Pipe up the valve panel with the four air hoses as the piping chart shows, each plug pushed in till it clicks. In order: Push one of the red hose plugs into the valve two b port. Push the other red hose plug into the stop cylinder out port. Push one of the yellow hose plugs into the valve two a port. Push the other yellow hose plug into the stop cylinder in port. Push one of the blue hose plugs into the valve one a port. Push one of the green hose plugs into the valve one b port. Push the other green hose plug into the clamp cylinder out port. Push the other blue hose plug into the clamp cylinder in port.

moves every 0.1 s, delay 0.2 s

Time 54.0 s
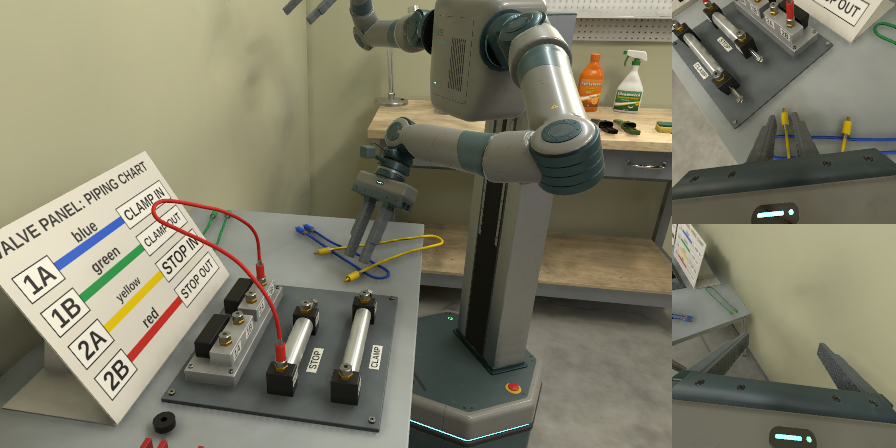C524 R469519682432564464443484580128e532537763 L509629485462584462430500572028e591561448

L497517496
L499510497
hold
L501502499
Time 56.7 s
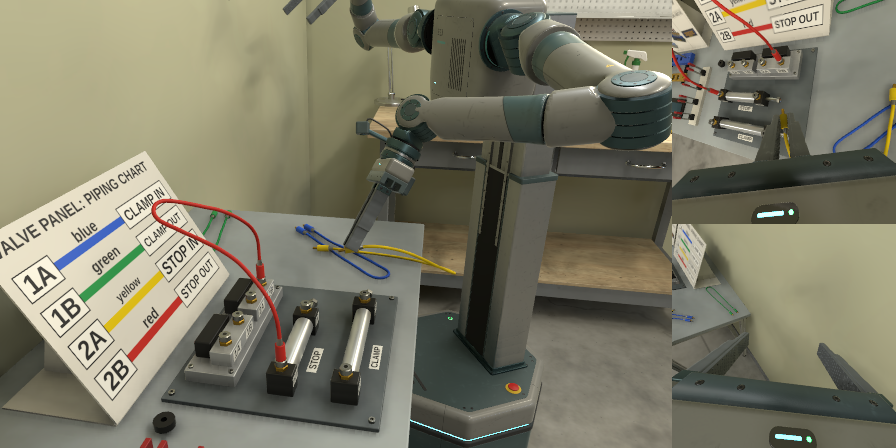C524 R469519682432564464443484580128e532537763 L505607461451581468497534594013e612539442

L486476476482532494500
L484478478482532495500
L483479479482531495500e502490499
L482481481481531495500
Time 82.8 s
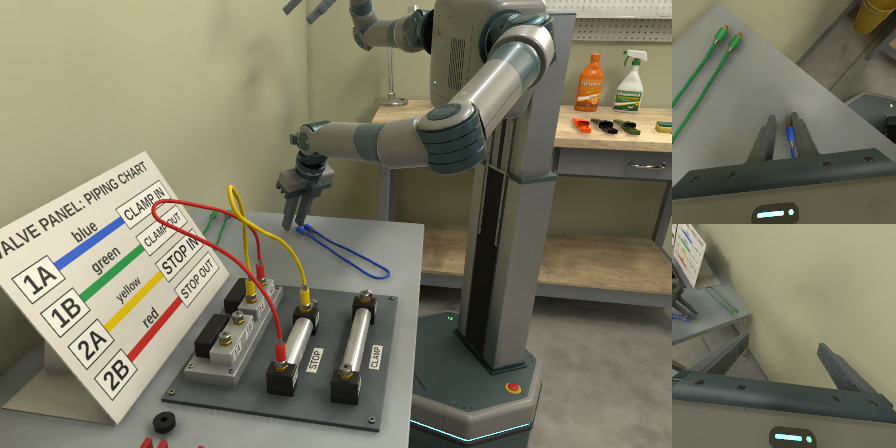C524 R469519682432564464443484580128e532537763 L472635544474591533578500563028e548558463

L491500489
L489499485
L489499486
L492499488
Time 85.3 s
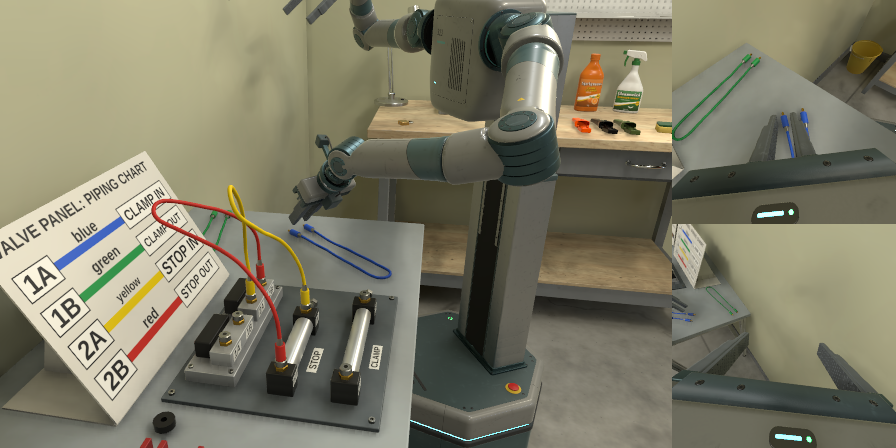C524 R469519682432564464443484580128e532537763 L477626534455572553576500564023e574558451

L495518505501490501500
L494520507
L495518506
L496514504
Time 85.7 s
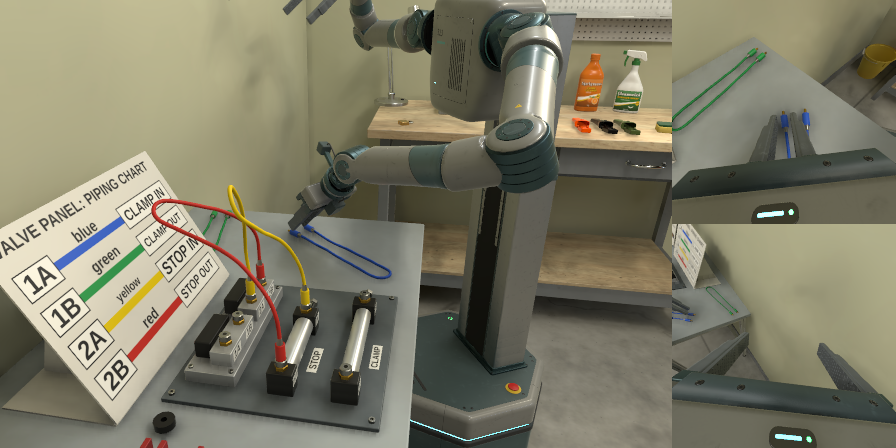C524 R469519682432564464443484580128e532537763 L475631536450571549570500572023e574563452

L498509503
hold
hold
hold
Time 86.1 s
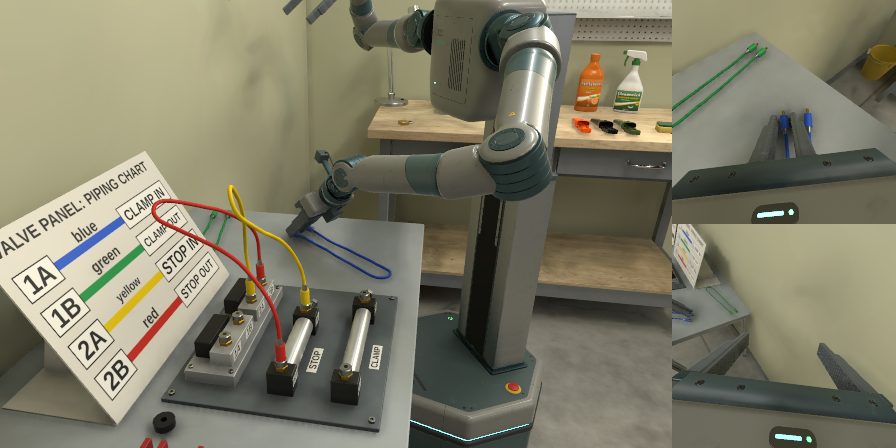C524 R469519682432564464443484580128e532537763 L474635537449571549569500572023e573566454

hold
L501499500500500500477
hold
hold
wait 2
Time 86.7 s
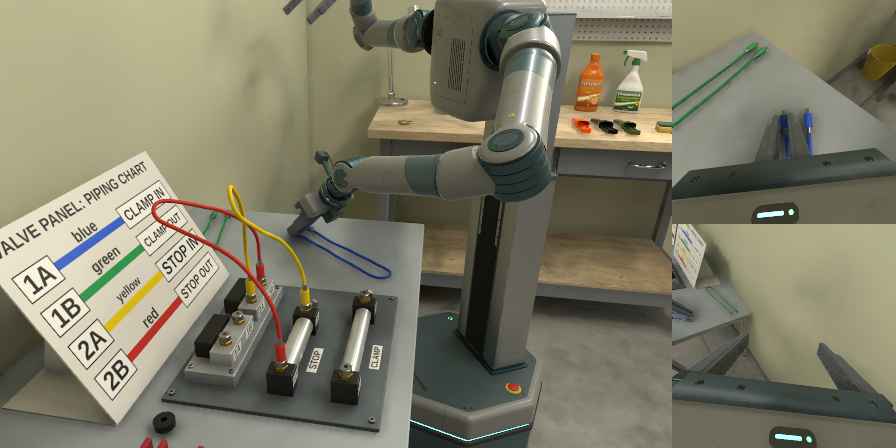C524 R469519682432564464443484580128e532537763 L474635537449571548569500572013e573566454

hold
L501492499
L501482497
L503469495
L505458492501499500500e505476490
L508447487503495497500e511471487
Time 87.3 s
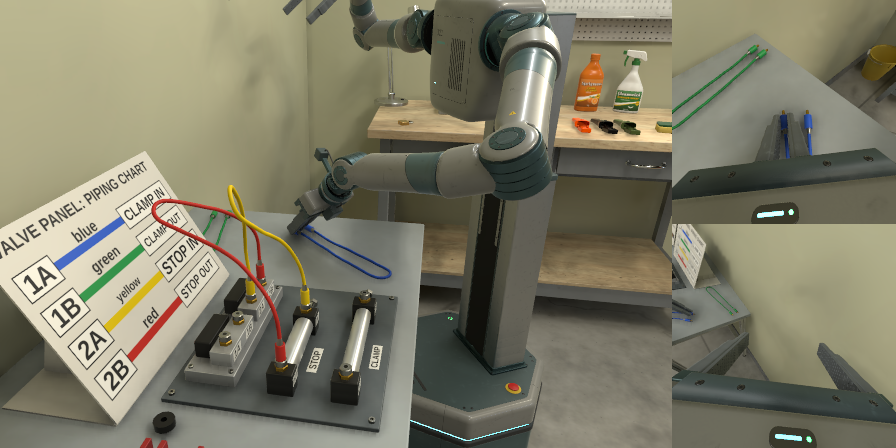C524 R469519682432564464443484580128e532537763 L474631537449571548569500573013e573564453

L510438482506490494500e516466485
L512438476509483491500e521467485
L513443473512478488500
L513450470515474487500
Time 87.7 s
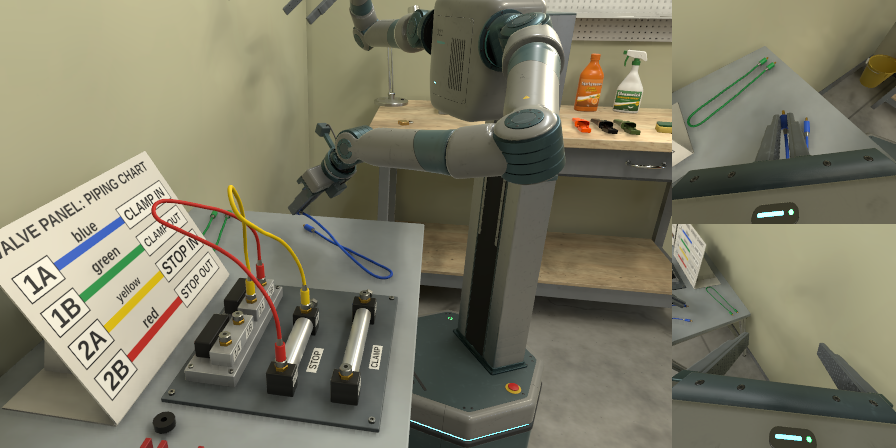C524 R469519682432564464443484580128e532537763 L476614532448571547562493578013e578554448

L512456468516473486500
L513461466516472486500
L513464464516472486500
L515468463517471487500
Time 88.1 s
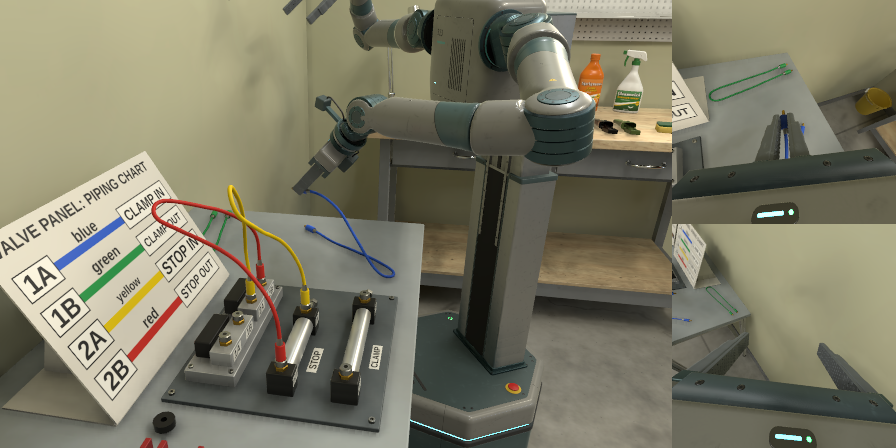C524 R469519682432564464443484580128e532537763 L479600522445572543535473589013e586547445

L516470461517471487500
L517474459517471488500
L519477458517471488500
L520480457517471488500
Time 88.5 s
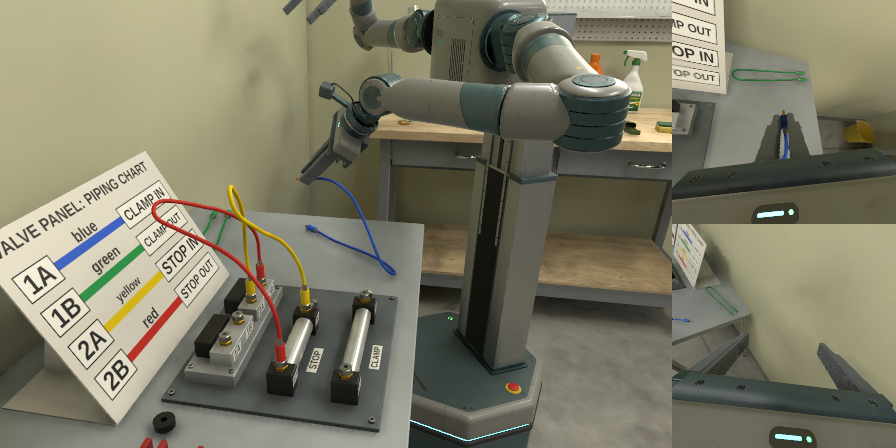C524 R469519682432564464443484580128e532537763 L484590510443572539502454589013e597541443

L521483456518471488500
L522486455518471489500
L524489454518471490500
L525492454518471490500
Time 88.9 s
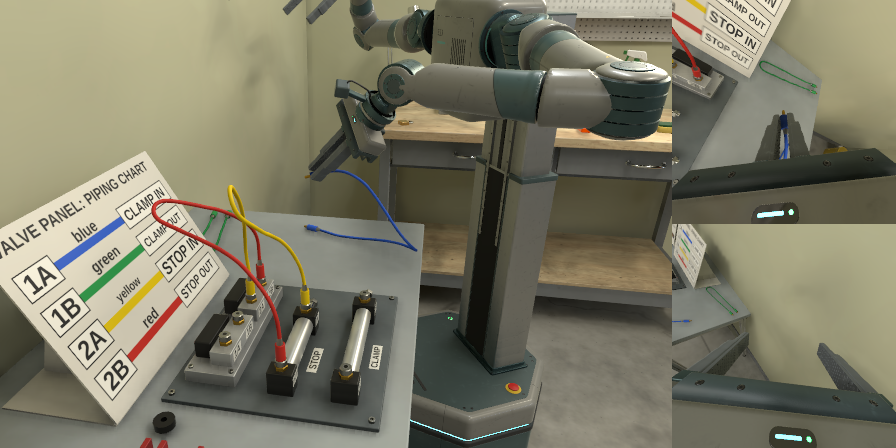C524 R469519682432564464443484580128e532537763 L490585496441573534469440574013e609536442

L526494453518471490500
L526496453518471491500
L526499453518471491500
L525502452518471492500
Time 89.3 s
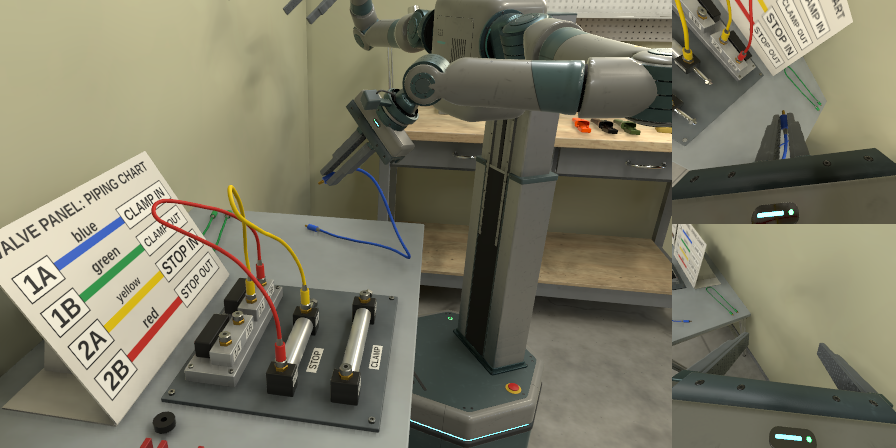C524 R469519682432564464443484580128e532537763 L497583482438573530443433547013e621532442

L524504452519471492500
L523507451519471492500
L521509452519471493500
L518510451519471493500
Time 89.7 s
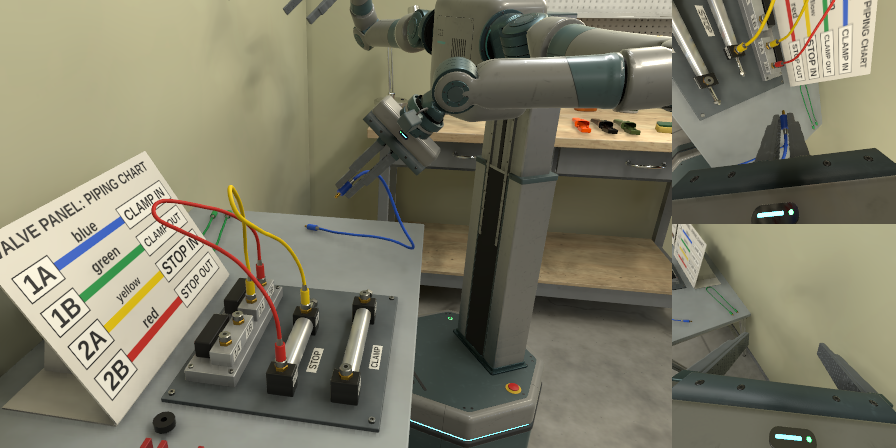C524 R469519682432564464443484580128e532537763 L504584467437573525427433512013e632528444

L516512451519471494500
L512513451520470494500
L509515452520470495500
L505516453520471495500
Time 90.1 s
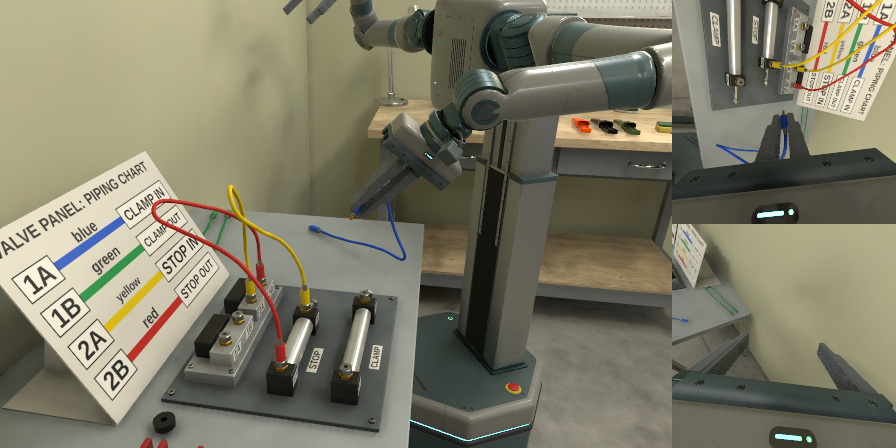C524 R469519682432564464443484580128e532537763 L509588451435573520425439475013e637525446

L501517453520471496500
L495518455520471496500
L490519456520471496500
L484518459520471497500
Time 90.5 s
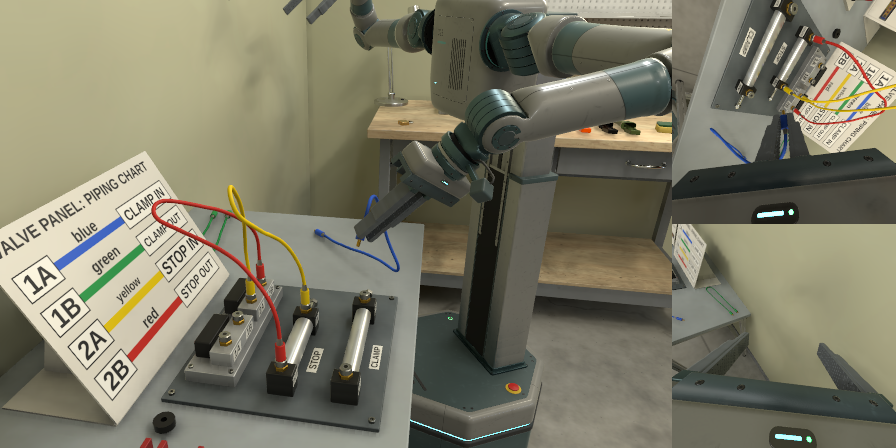C524 R469519682432564464443484580128e532537763 L510593437433573516435453441013e636526445

L480518461520471497500
L475518465520470498500
L470517468520470498500e466518493
L463517472520471499500e460519494
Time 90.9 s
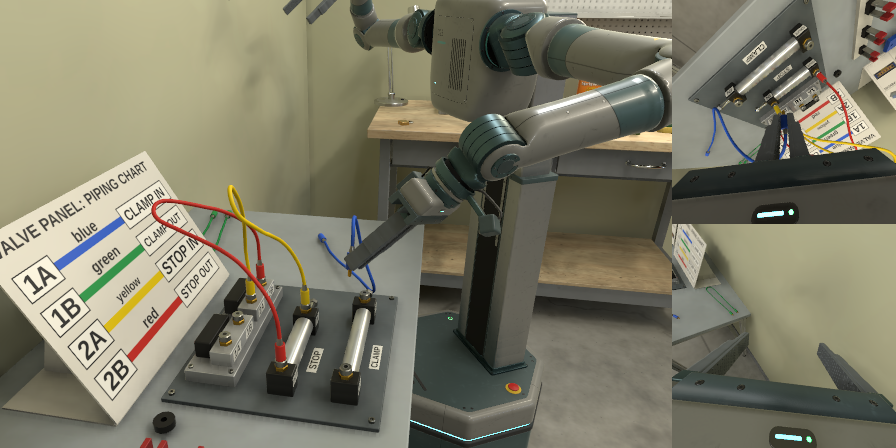C524 R469519682432564464443484580128e532537763 L503599424432572511456471415013e628531444

L455516475520472499500e453520495
L445516479517476499500e442522496
L437515484514480500500e434522498
L432513490509487500500
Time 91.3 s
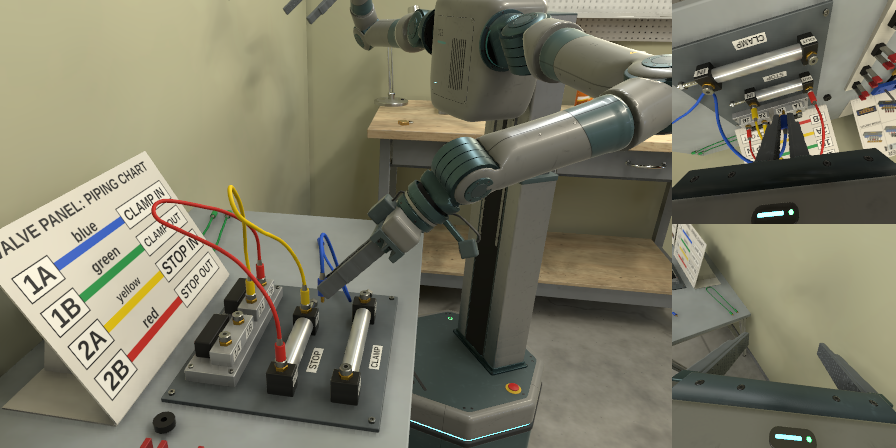C524 R469519682432564464443484580128e532537763 L491605416430571506484492402013e615537442

L431511495
L437509498
L446507500
L460505499
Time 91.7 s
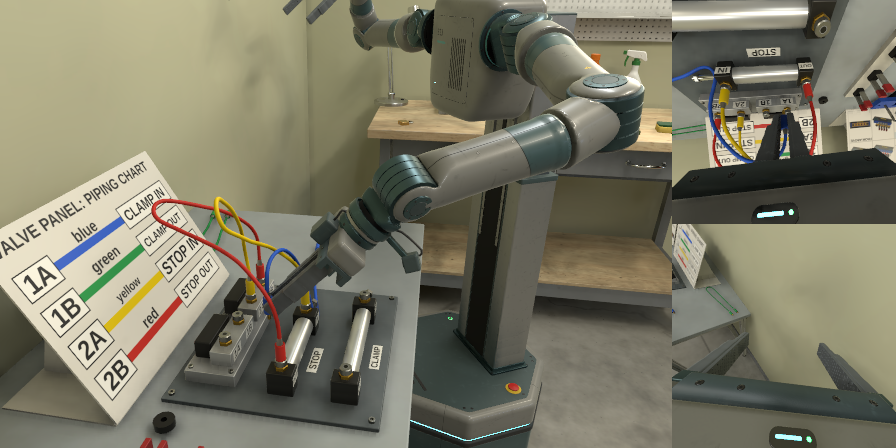C524 R469519682432564464443484580128e532537763 L470609413430571504495501400013e593544443

L472503499
L483501499
L490500499
hold
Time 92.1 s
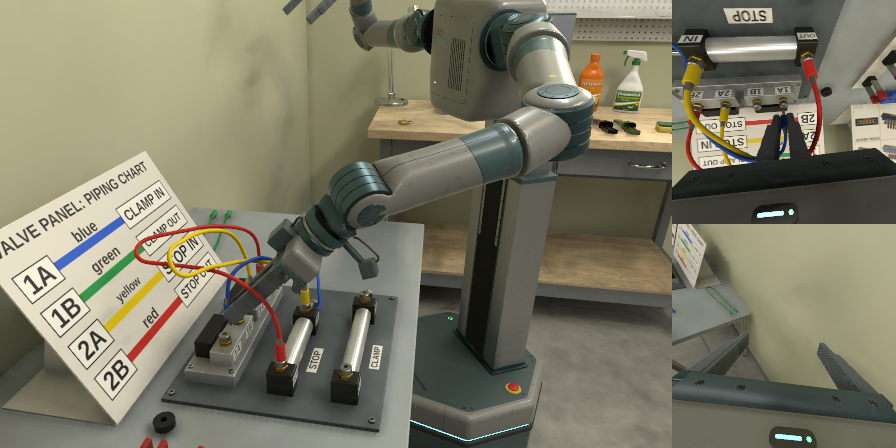C524 R469519682432564464443484580128e532537763 L459611413430571504495500400013e582547446

hold
hold
hold
hold
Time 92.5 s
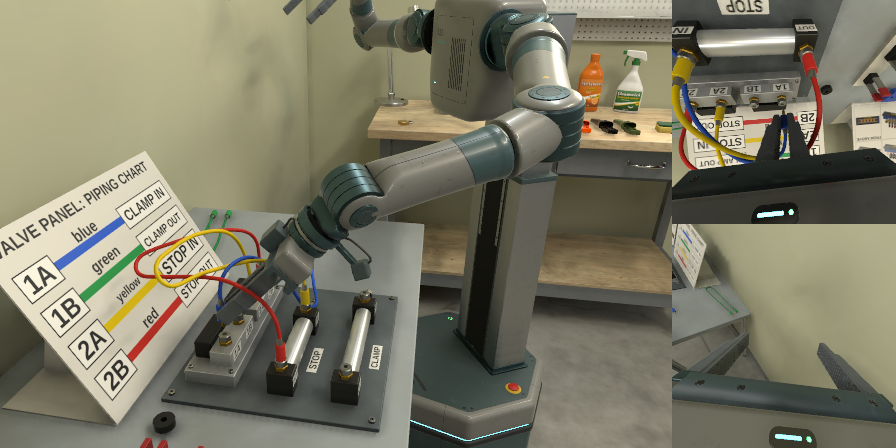C524 R469519682432564464443484580128e532537763 L457611412430571503495500400013e580547446

hold
L501499501
hold
L500499502
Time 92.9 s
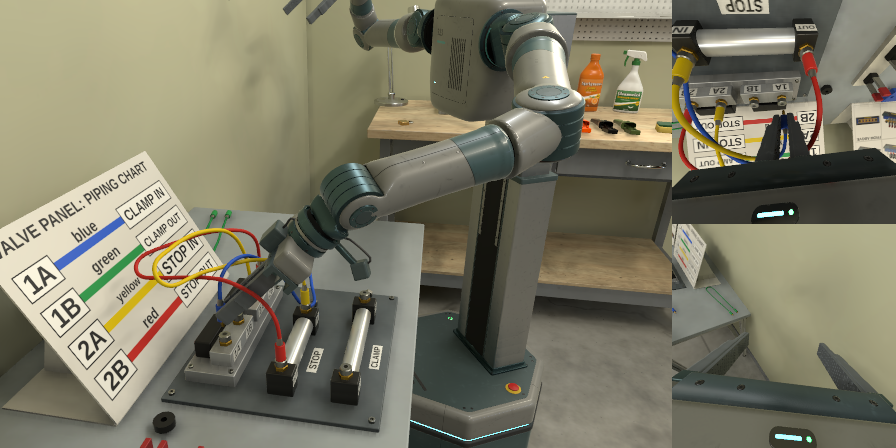C524 R469519682432564464443484580128e532537763 L457611412430571503495500400013e580547446

hold
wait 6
L502501500
L503504500
L503506500
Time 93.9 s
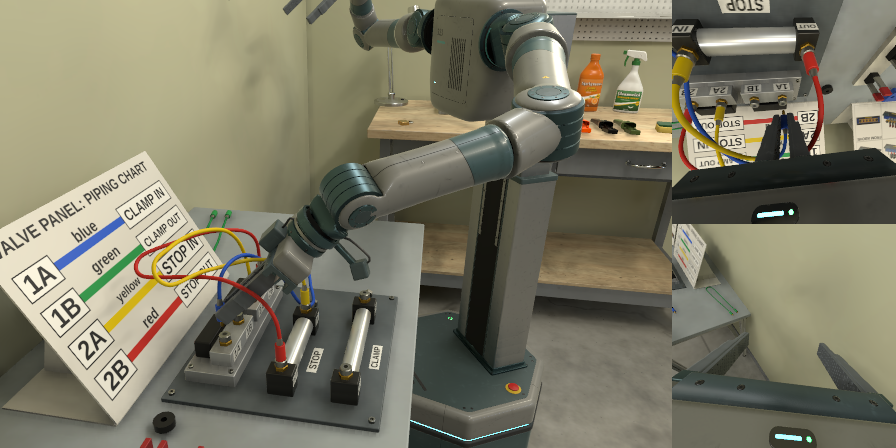C524 R469519682432564464443484580128e532537763 L457611413430571503495500400013e580547446

L502507500
L501506501
L501506501
L501506501
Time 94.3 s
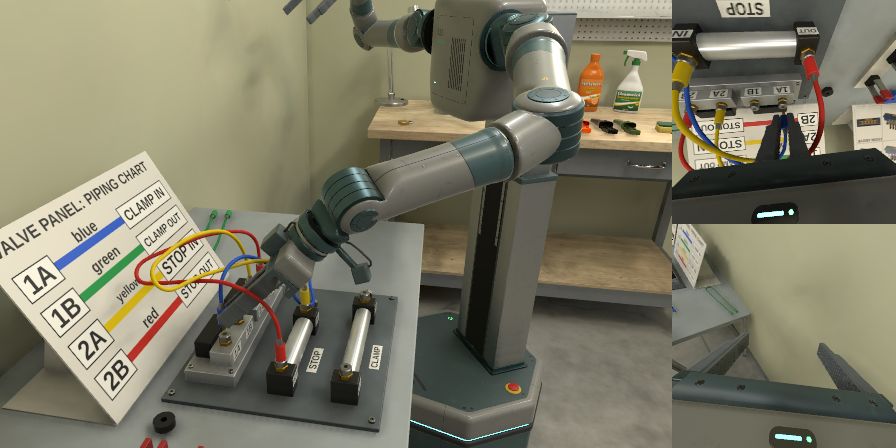C524 R469519682432564464443484580128e532537763 L457613413430571503495500400013e580548447

L501505500
L501504500
hold
hold
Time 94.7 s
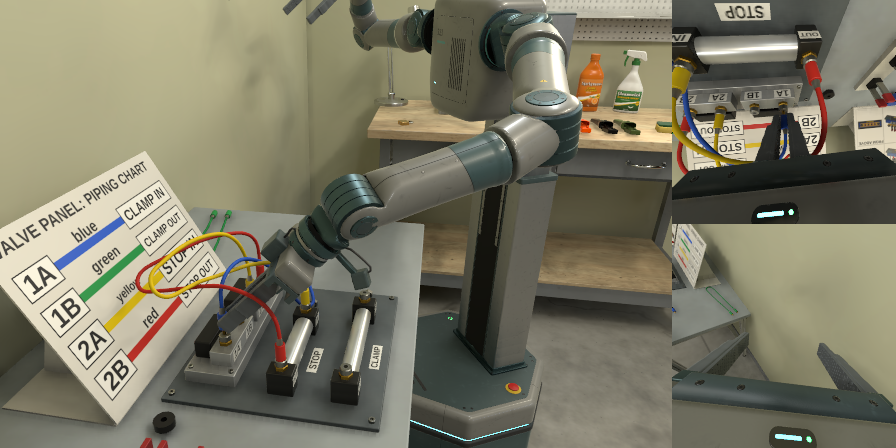C524 R469519682432564464443484580128e532537763 L457615413430571503495500400013e580549447

hold
L501505501
L501510501500500499500
L502515502500500498500
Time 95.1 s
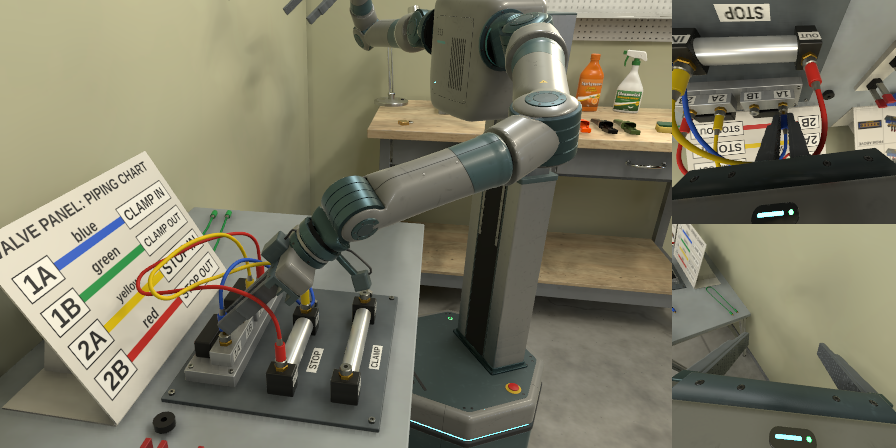C524 R469519682432564464443484580128e532537763 L457616413430571503495500400013e580550447

L502520502500500497500
L502518502
hold
hold
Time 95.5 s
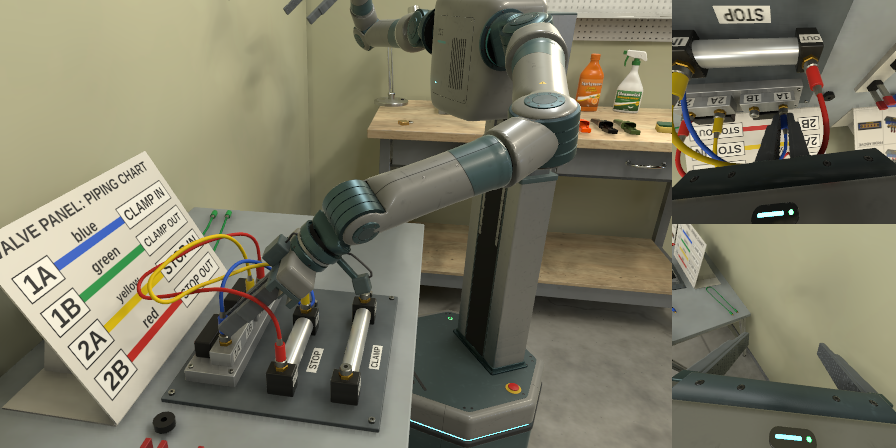C524 R470519682432563464443484580128e532537763 L457617413429570503496499400013e579551447

L502513502
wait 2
L502507502
L502502502
L502501502
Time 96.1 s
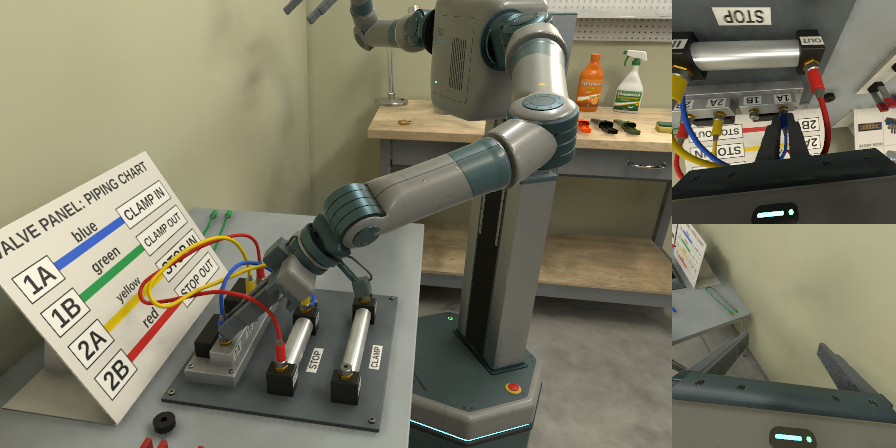C524 R470519682432564464443484580128e532537763 L457618413429570503496500400013e579551447

L502500502500501497515
hold
hold
hold
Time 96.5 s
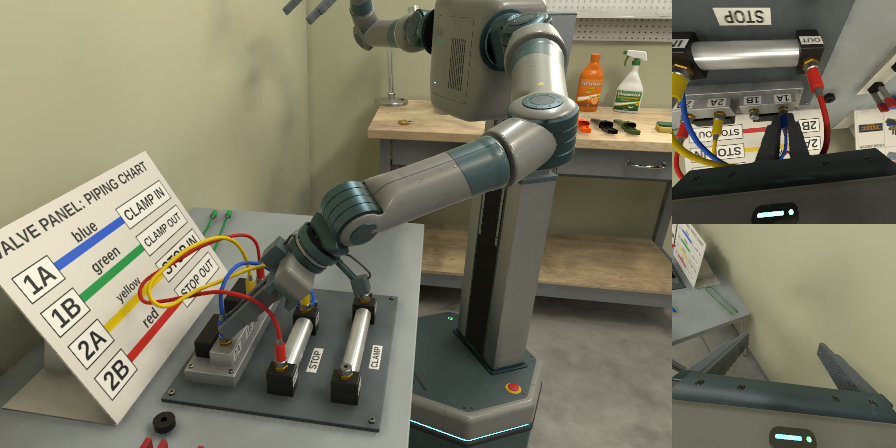C524 R469519682432564464443484580128e532537763 L458618413431572503495500400027e579550447

L502497501
L507493501
L513486500
L522476499
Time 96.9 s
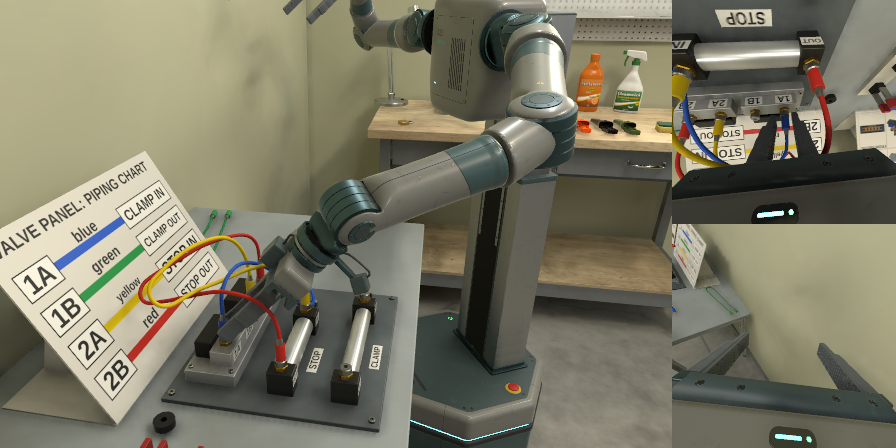C524 R469519682432564464443484580128e532537763 L458618413431573503495500400028e579550447

L531467499
L540458499
L547451499
L551446499
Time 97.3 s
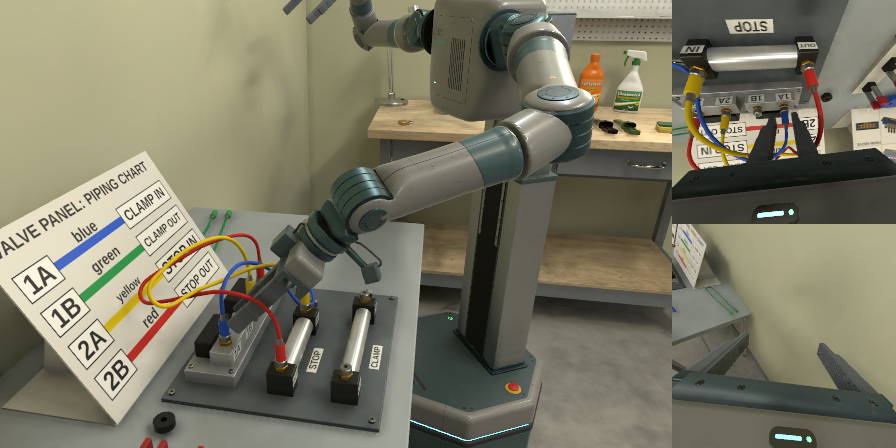C524 R469519682432564464443484580128e532537763 L464611413431573503495499400028e589544444

L552445501
L546447510499506498500
L537453524498512495500
L519465543496519493500
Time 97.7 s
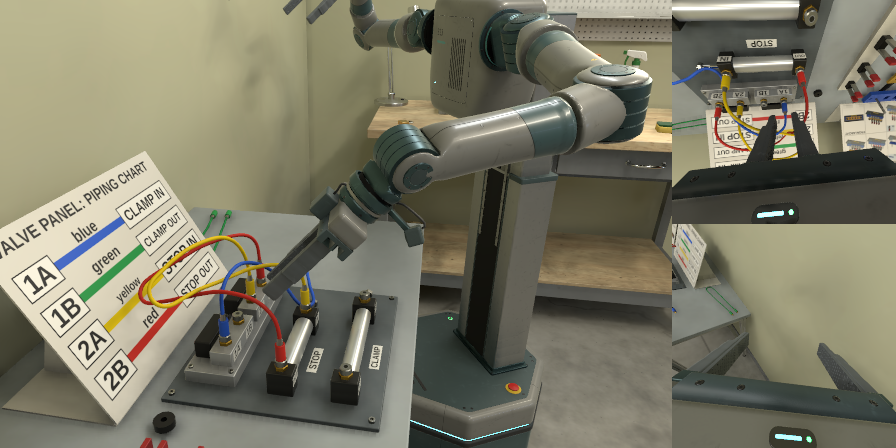C524 R469519682432564464443484580128e532537763 L479595412431573503495499400028e606536442

L503479559495525491500
L489491570495526491500
L480497574496526492500e467500500
L476502575497524493500e462500501
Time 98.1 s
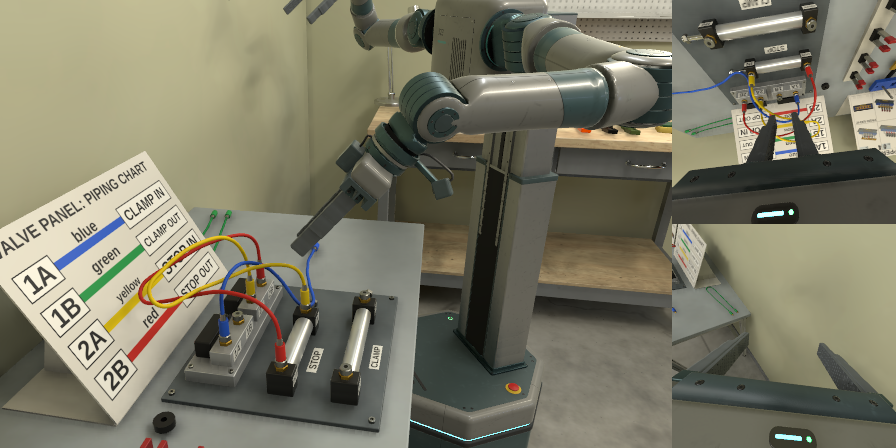C524 R470519682432564464443484580128e532537763 L485585424438578512476496403028e607533441

L474504574497522494500
L473506574498520495500
L472507573498519496500
L472509573499518497500
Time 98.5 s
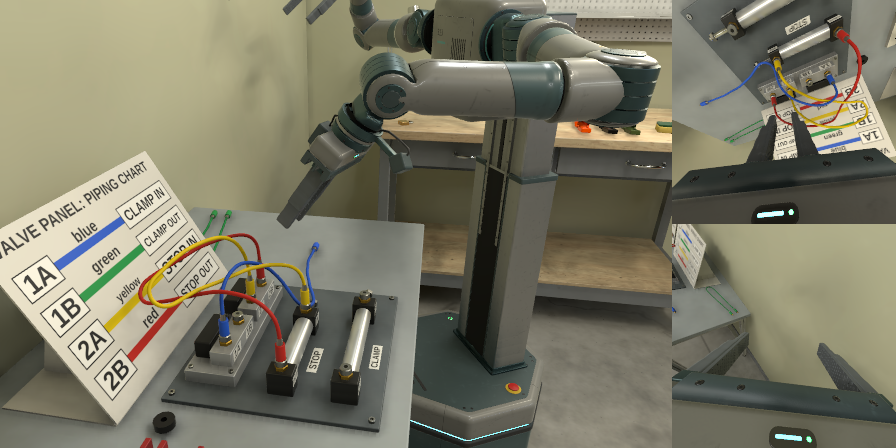C524 R469519682432564464443484580128e532537763 L478586447449583523452495412028e595533442

L471510572499518497500
L471511572500517497500
L471512571500517497500
L470513570500517498500e446506517
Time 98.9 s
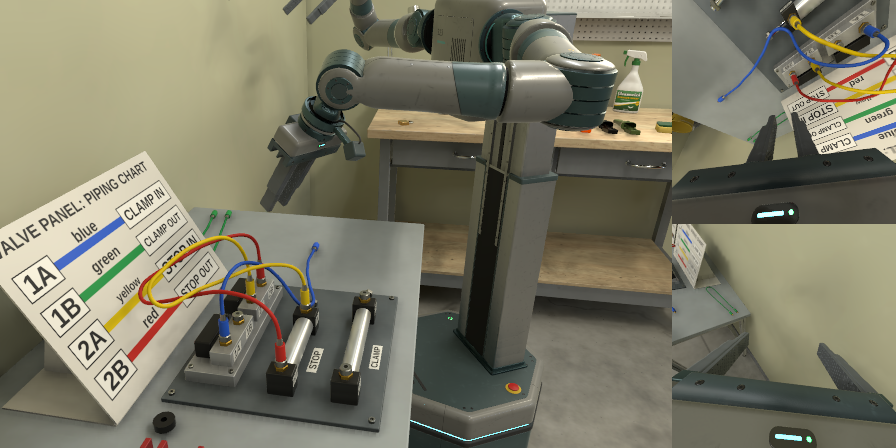C524 R469519682432564464443484580128e532537763 L469589470457585531436495423028e581536445

L470513570500517499500
L470514569500517499500
L470515569501517499500
L470516569501517499500
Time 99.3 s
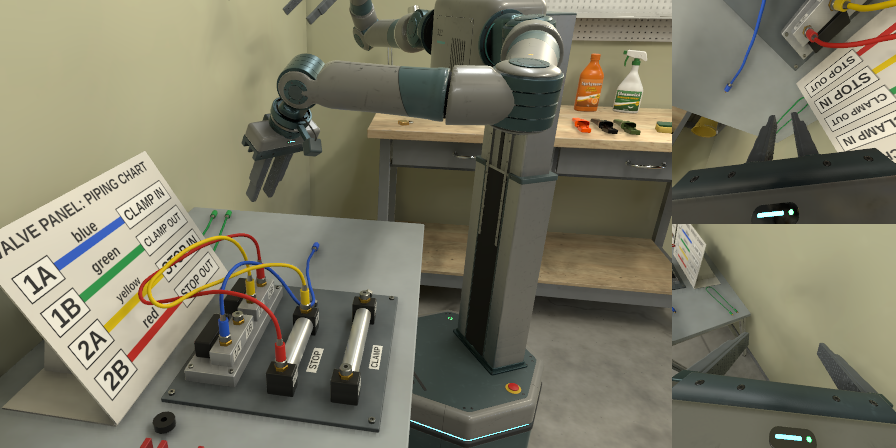C524 R469519682432564464443484580128e532537763 L459593492466586538423497436028e564538450

L470517569501517499500
L470518568502517500500
L470519568502517500500
L470521567503517500500
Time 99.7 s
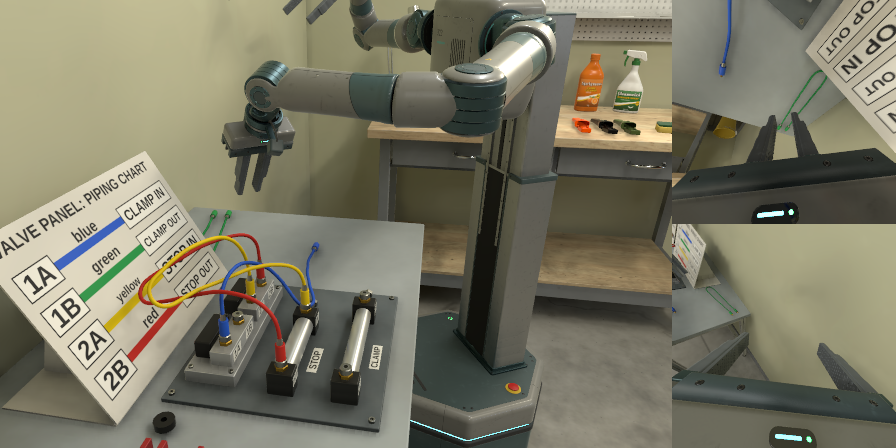C524 R469519682432564464443484581128e532537763 L450598513475586544412499452028e546542460

L470522567503518500500
L471524566503519501500
L472527565504520501500
L474530563505521502500
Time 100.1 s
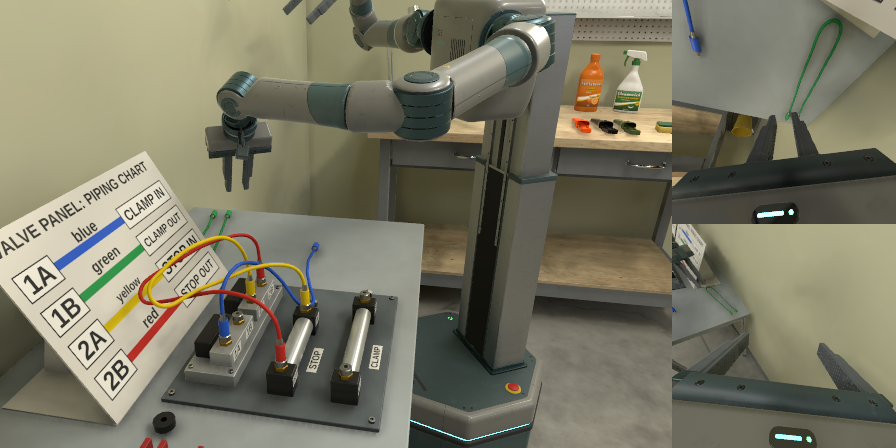C524 R469519682432564464443484581128e532537763 L440605534485585551405501469028e530547476

L475532558505521502500
L480533550505518502500
L486533540503513502500
L491528527502507501500
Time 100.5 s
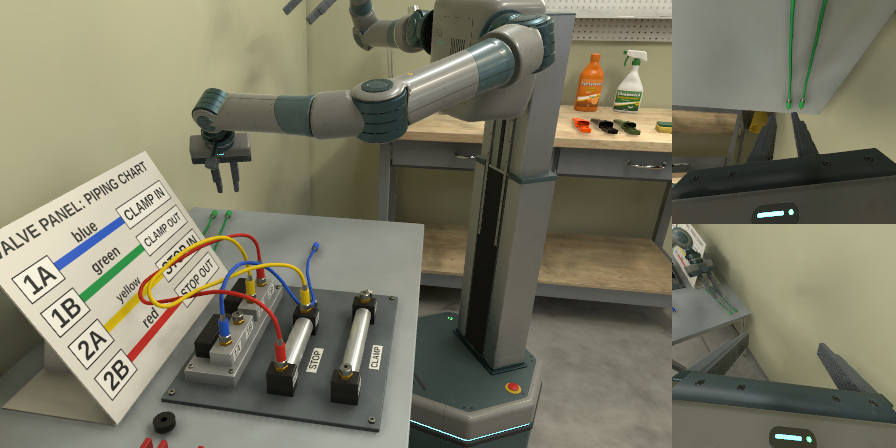C524 R469519682432564464443484581128e532537763 L431615553496582557400501492028e515553497

L496522516
L499515507500501501500
L500508503
hold
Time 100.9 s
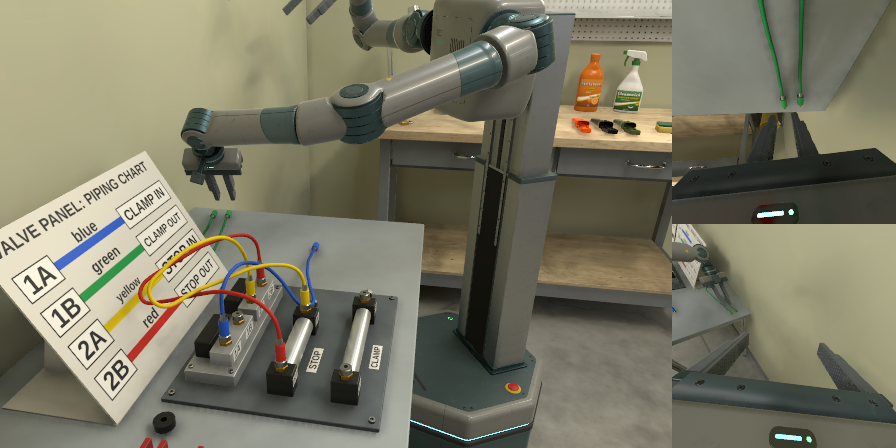C524 R469519682432564464443484580128e532536763 L428624562501580560400501501028e511557508

hold
hold
hold
L502499499
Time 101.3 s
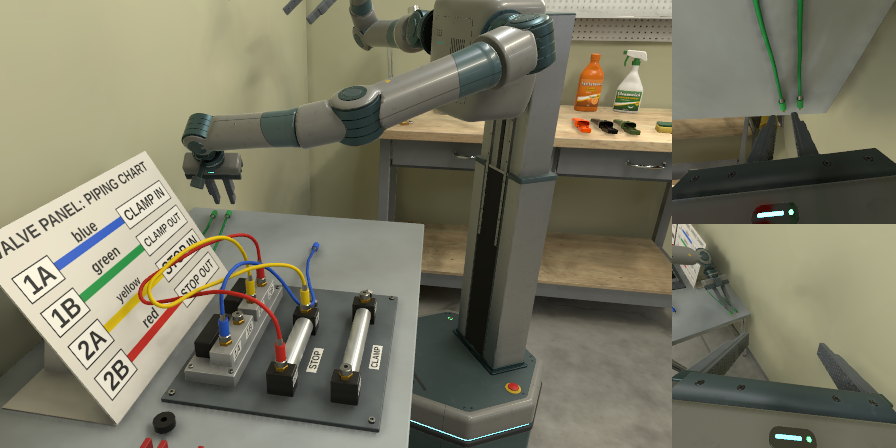C524 R469519682432564464443484580128e532537763 L428625563501580559400500501028e511558509

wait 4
L503499498
hold
hold
hold
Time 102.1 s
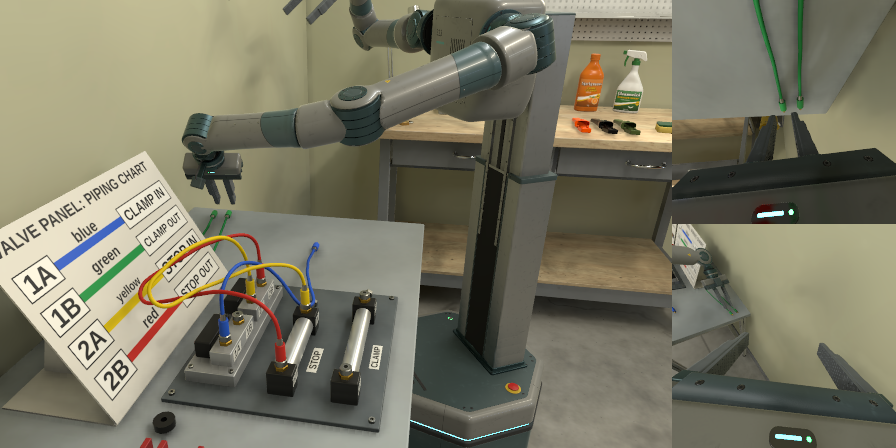C524 R469519682432564464443484580128e532537763 L428625563501580559400500501028e511558508

hold
L502507502499499500500
L502515505498498500500
L502523508
L502525509498499500500
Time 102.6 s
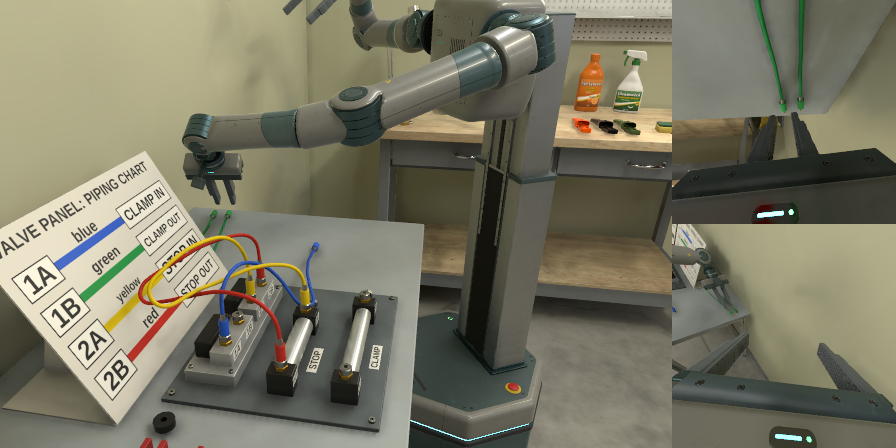C524 R469519682432564464443484580128e532537763 L428626563500581559400500501028e511559508

L501521508
L501515506
L501509503
L502505501
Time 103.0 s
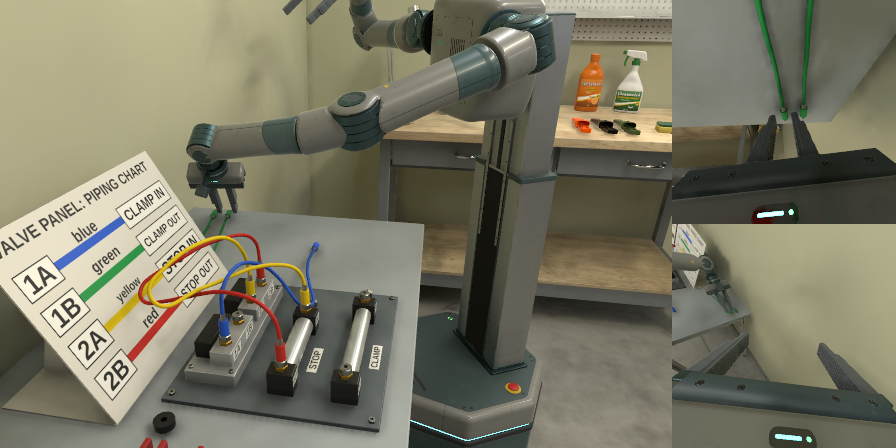C524 R469519682432564464443484580128e532537763 L428634565500582557400500500028e511562512

hold
L502500500
hold
L502499500500500500472
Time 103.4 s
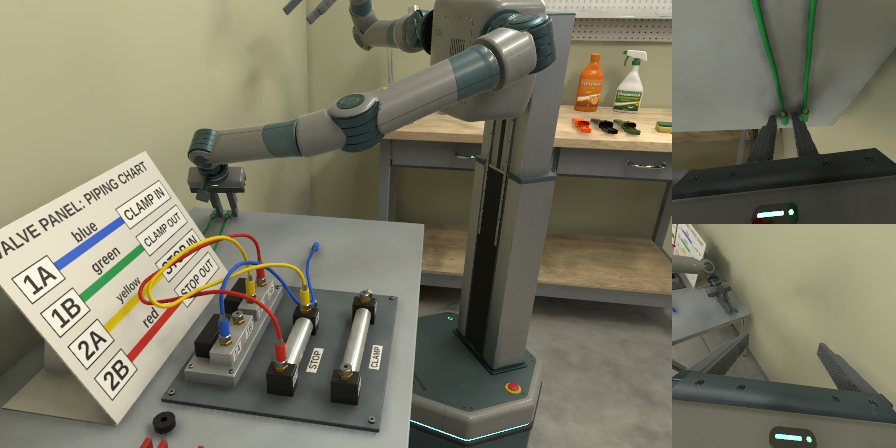C524 R469519682432564464443484580128e532537763 L428636566500582557400500500028e511562513

hold
hold
hold
hold
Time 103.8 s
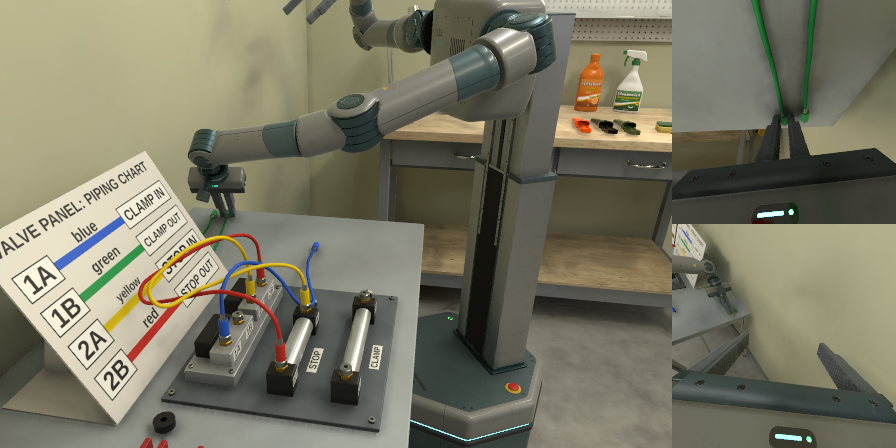C524 R469519682432564464443484580128e532537763 L428636566500582557400500500013e511562513

hold
L503491499
L505482498
L508469496
L512458495
L518447494501501502500
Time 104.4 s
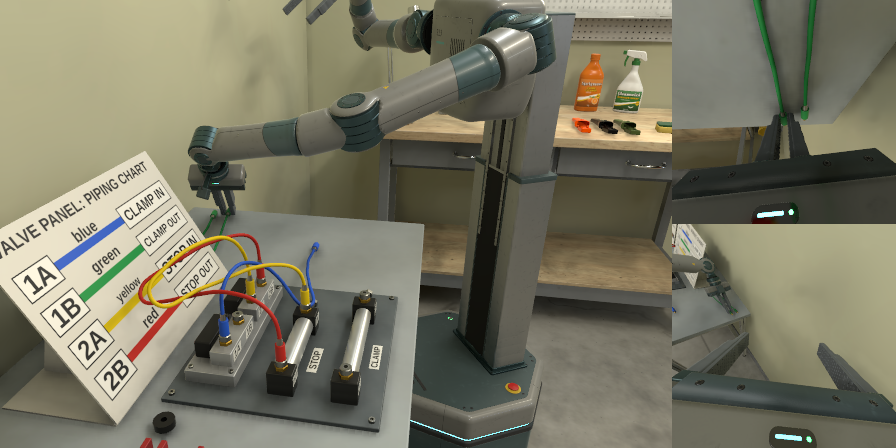C524 R469519682432564464443484580128e532537763 L429632566500582557400500499013e512561510

L525439493500502503500
L532437489500505507500
L538437485500508510500
L542442479499511514500
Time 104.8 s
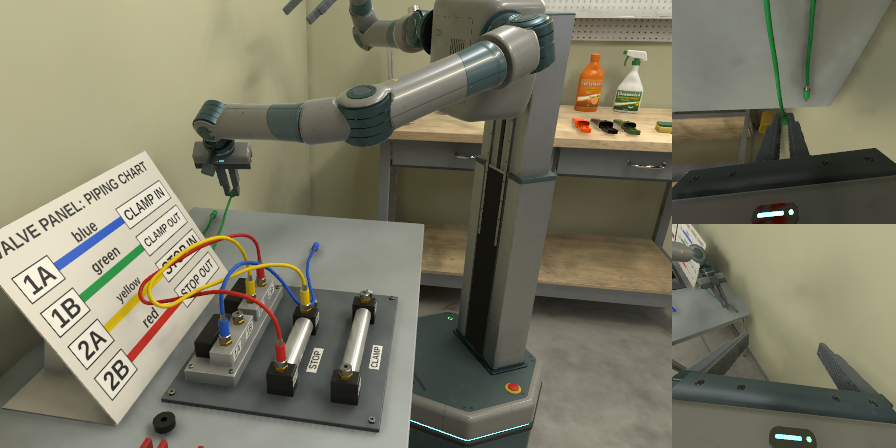C524 R469519682432564464443484580128e532537763 L435615564497582556400496501013e516553495

L545446473498513517500
L547452467497514520500
L549457462497515520500
L549463457496515520500
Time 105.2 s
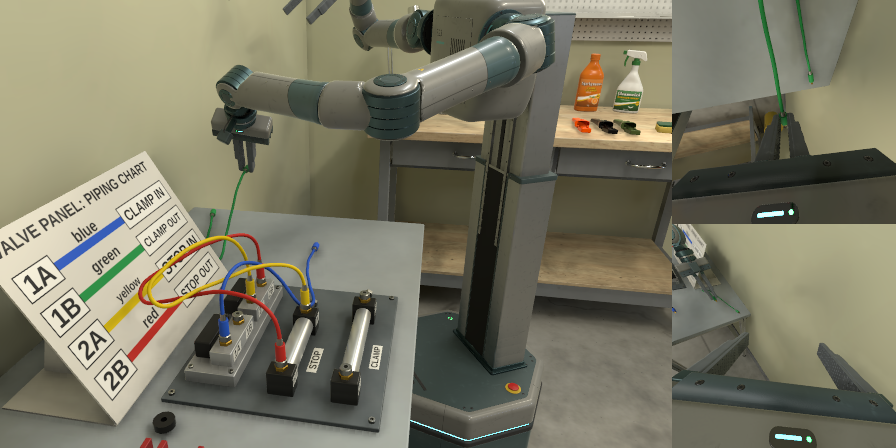C524 R469519682432564464443484580128e532537763 L447598556490583555403479513013e528546477

L549467454495515520500
L548471450494515520500
L548473448494515520500
L547476445493515520500
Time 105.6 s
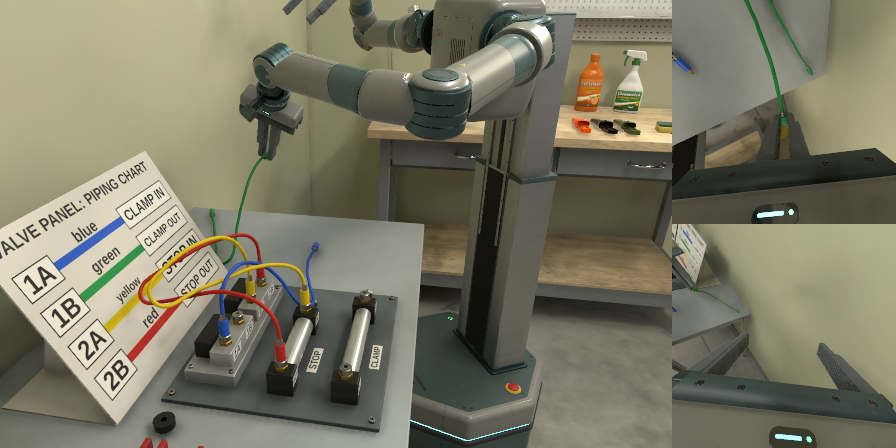C524 R469519682432564464443484580128e532537763 L462587543480582554413460528013e546542460

L546478444493515520500
L545482442492515521500
L543484441491516521500
L542487440489516521500
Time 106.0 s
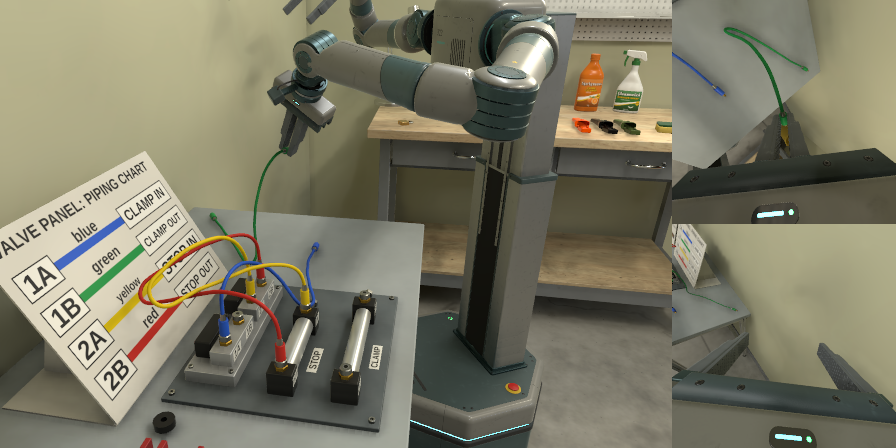C524 R469519682432564464443484580128e532537763 L476581526470580551429445545013e569540449

L541489439489515521500e577489484
L539492437488515521500e578488488
L538495436488514521500e576486493
L536499435487514520500e573486497
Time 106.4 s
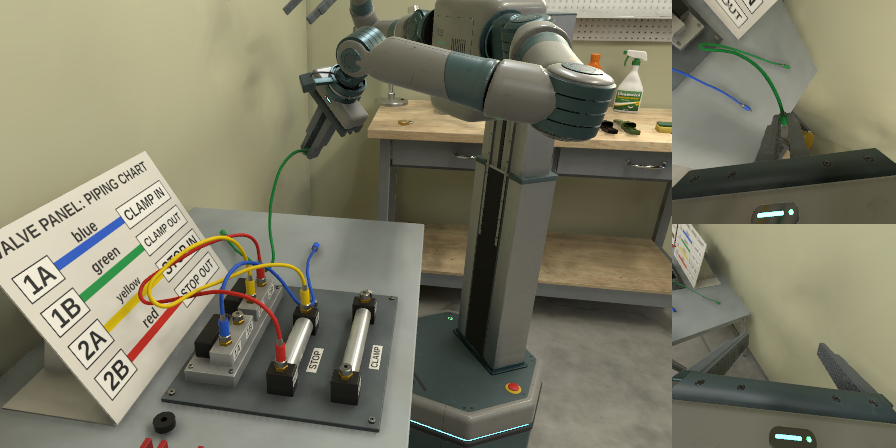C524 R469519682432564464443484580128e532537763 L488577507460578548452437561013e593537442

L535503434486514520500
L532506433485513519500
L530510432485513519500
L527513432485512518500
